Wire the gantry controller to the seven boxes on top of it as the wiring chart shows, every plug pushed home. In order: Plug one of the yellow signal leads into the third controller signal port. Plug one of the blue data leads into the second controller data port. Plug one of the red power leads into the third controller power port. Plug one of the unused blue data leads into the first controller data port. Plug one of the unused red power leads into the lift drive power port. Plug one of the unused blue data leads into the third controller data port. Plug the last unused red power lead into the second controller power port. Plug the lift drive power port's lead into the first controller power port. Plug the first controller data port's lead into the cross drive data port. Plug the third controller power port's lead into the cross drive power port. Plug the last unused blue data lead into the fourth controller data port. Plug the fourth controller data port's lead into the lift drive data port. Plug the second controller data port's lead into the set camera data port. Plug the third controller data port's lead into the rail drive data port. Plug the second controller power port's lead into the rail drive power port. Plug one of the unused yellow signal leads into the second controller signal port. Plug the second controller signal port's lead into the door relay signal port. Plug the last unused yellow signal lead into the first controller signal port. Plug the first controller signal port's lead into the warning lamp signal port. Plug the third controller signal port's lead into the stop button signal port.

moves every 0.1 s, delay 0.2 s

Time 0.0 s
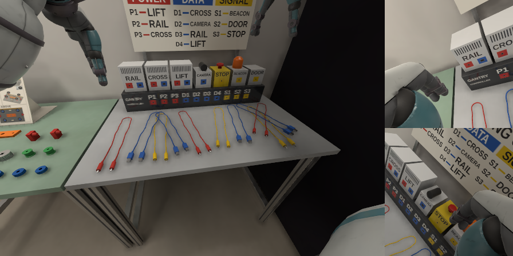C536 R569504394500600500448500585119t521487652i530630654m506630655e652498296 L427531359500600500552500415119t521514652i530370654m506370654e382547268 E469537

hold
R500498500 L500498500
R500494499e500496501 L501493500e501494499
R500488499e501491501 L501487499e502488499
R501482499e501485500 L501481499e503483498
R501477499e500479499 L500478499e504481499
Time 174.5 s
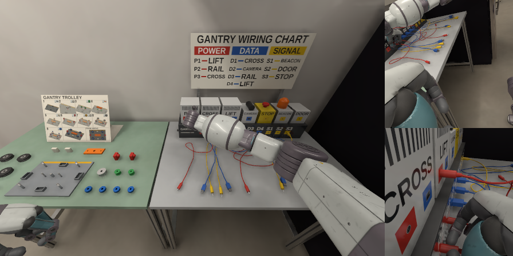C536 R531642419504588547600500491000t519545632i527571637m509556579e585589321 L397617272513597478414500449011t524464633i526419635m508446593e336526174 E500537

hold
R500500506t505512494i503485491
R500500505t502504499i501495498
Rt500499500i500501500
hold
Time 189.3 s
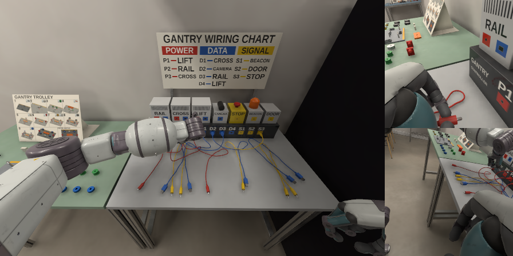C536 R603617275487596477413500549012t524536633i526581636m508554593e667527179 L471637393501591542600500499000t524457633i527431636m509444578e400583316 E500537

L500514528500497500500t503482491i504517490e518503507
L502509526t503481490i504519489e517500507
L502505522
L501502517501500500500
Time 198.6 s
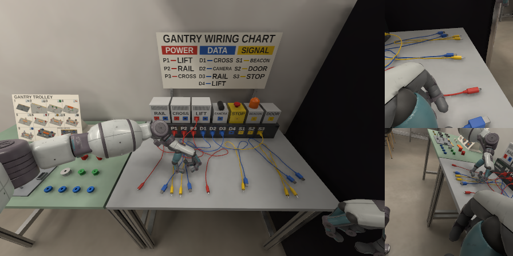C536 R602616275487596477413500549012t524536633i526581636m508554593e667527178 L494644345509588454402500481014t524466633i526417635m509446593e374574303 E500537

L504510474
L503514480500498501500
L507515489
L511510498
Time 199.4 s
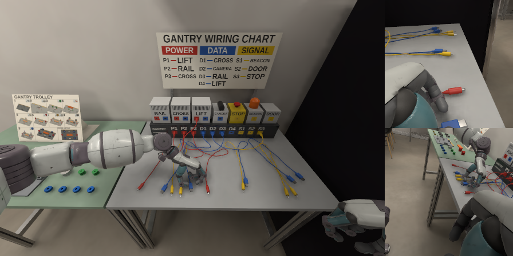C536 R603616275487596477413500549012t524536633i526581636m508554593e667527178 L500651335510588454402499478014t524466633i526417635m509446593e374577302 E500537

L504507502
L502506500
hold
hold
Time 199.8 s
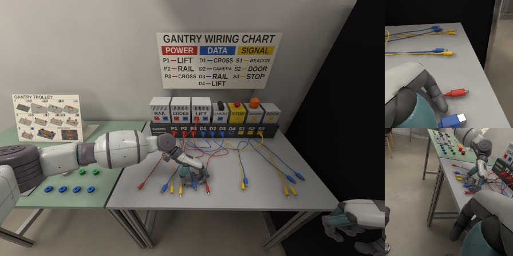C536 R603617275487596477413500549012t524536633i526581636m508554593e667527178 L503653336510588454403499478014t524466633i526417635m509446593e377579304 E500537

Lt500497501i500503501
Lt500496501i501504501
Li501505500
Lt500497500i501505500
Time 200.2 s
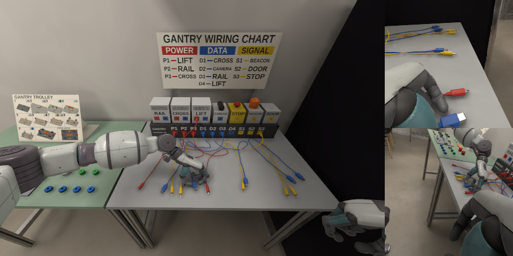C536 R603617275487596477413500549012t524536633i526581636m508554593e667527179 L503653336510588454403499478011t525464633i526420635m509446593e377579304 E500537

Li500505500
L500502500t499498500i500505500
Lt499498500i500505500
Lt499499499i500503499
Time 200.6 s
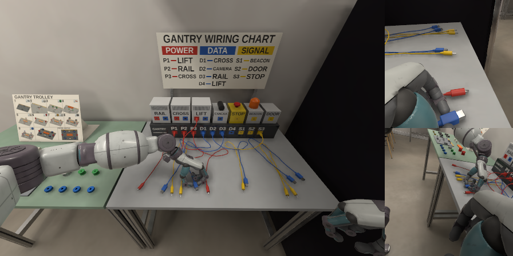C536 R603617275487596477413500549012t524536633i526581636m508554593e667527179 L503653336510588454403499478006t525462633i527425635m509446593e377579304 E500537

Lt500492496i501508495m500500497
Lt501486493i503514492m500501496
Lt502484492i503515491
Lt502483493i503517491m500500496
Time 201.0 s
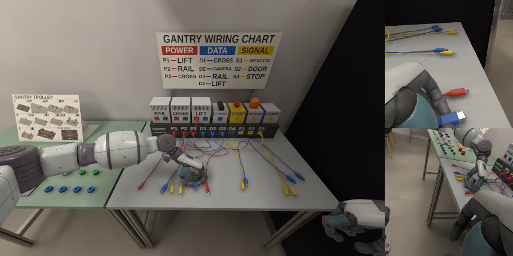C536 R603617275487596477413500549012t524536633i526581636m508554593e667527179 L503653336510588454403499478003t525460632i527428635m509446591e377579304 E500537

Lm500500496
Lt501485494i501515492m500500496
Lt502484493i495515492m500500496
Lt503483492i495515491m500500496
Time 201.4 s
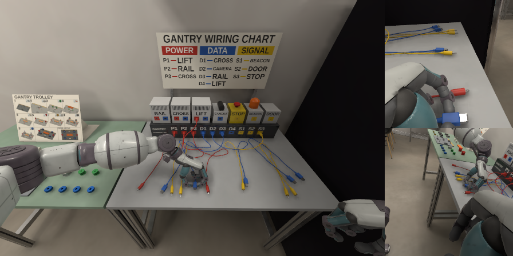C536 R603616275487596477413500549012t524536633i526581636m508554593e667527179 L503653336510588454403499478001t524460632i537430635m509446586e377579304 E500537

Lm500500496
Lm500500496
L500499500
L500496499t503483493m500499498
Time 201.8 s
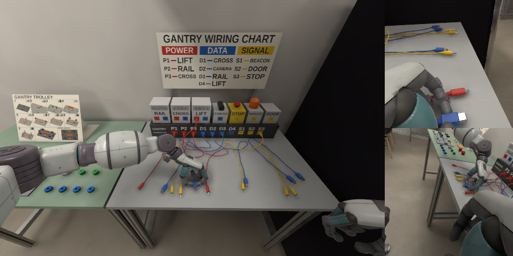C536 R603617275487596477413500549012t524536633i526581636m508554593e667527178 L503653336510588454403499478002t524459632i530428635m509446582e377579304 E500537

L502492500t503484494m500498499
L505486501t503489495i499512493m500498498
L506489502t503493497i499508495
L505502502t503493498i499508496
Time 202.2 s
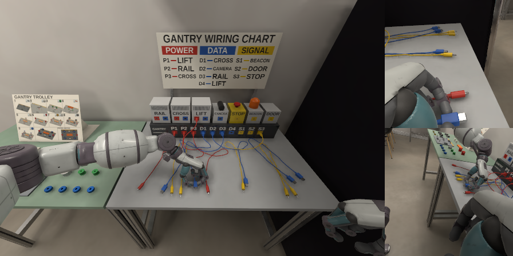C536 R603616275487596477413500549012t524536633i526581636m508554593e667527178 L504650336510588454403499478002t524459632i529428636m509444579e377578304 E500537

L503513501i501507496
L501512500m500500501
L500506501t501496498i501504498
Lt500500499i500501500m500500499
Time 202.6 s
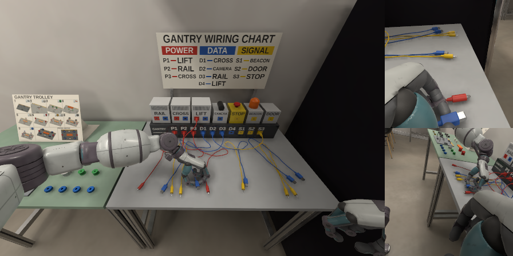C536 R602616275487596477413500549012t524536633i526581636m508554593e667527178 L506653337510588454402499478004t525460633i527428635m509444578e379580305 E500537

Lt500501500i501500500m500500499
Li500499500
Lt500501500
Li500499500
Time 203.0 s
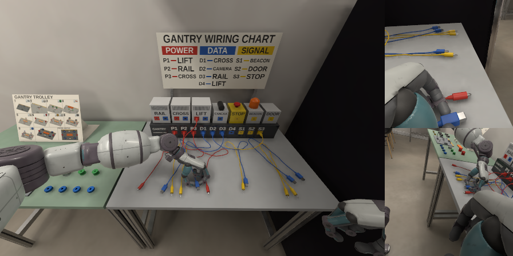C536 R603616275487596477413500549012t524536633i526581636m508554593e667527179 L506653337510588454403499478006t525462633i527427636m509444577e379580305 E500537

Lt500505500i499495499
Lt500507500i499491499m500501507
Lt500505500
Lt499500500i499496500m500503510
